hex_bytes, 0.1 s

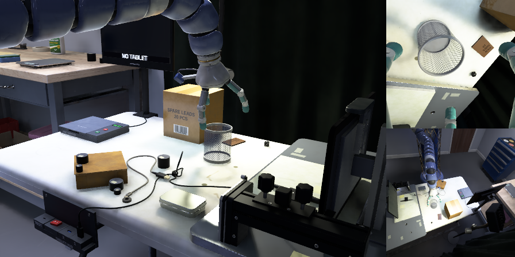R 75 265 984, 20 95 25, 58 -32 75, 135, tips 0 -76 147, 66 38 147, -66 38 147. Camera 392, 0 31 95, 100 -2 0

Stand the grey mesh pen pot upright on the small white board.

7FC7D984D8008008000E9800811800800800800800800800
